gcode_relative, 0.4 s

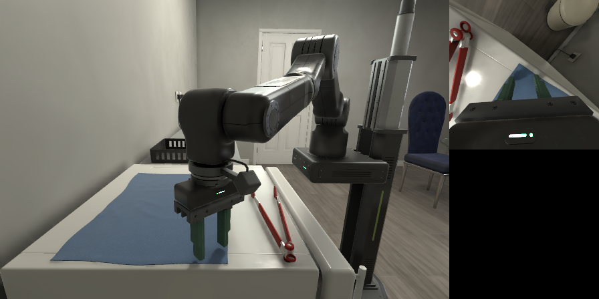R 532 590 872, 0 0 -100, 76 65 0, 41. Camera 515 920 1124, -1 -97 -24, -100 1 1

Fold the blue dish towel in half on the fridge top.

G91 G1 X0.3 Y-0.3 Z-6.8
